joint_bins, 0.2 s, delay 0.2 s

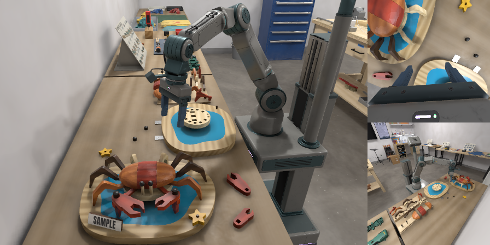R joints 9 28 56 86 -25 72 20, 523 268 155, 11 6 -99, 48 -88 0, 82. Torso joints 392. Base. Camera 594 1050 593, -12 -86 -50, -99 14 0

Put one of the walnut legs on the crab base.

147 108 125 145 144 123 136 160 128 128 128 128
